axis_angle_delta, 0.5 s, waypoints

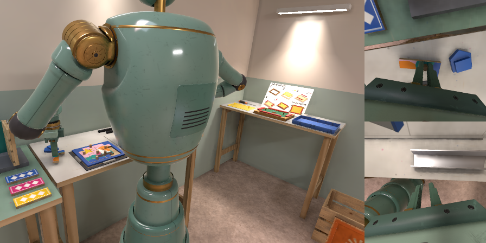R 215 -296 71, 25 7 -97, 26 -97 0, 20. L 436 257 28, 0 0 -100, 93 -38 0, 11. Base. Camera -574 494 516, 65 -69 -32, -71 -70 8

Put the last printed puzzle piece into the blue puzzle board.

right position: 0.0 0.0 0.0
left position: -0.2 -0.2 3.0; rotation: 0.00 -0.01 -1.00 11.7; gripper: 0.0
